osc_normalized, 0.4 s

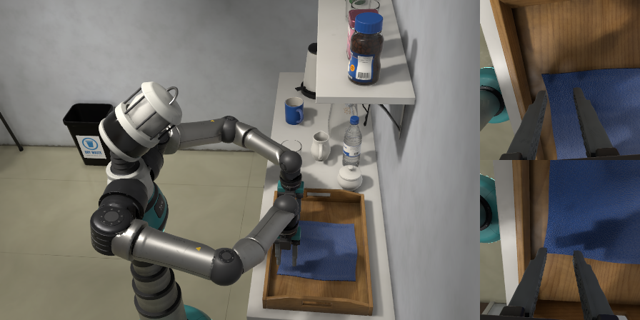R 435 12 60, 0 0 -100, 100 -3 0, 36. L 438 208 59, 0 0 -100, 100 -3 0, 36. Camera 507 -996 1285, -14 76 -63, 99 13 -7

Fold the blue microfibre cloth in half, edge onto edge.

[0.003, 0.040, -0.175, 0.000, 0.000, 0.000, 0.11, -0.003, -0.003, -0.178, 0.000, 0.000, 0.000, 0.10]
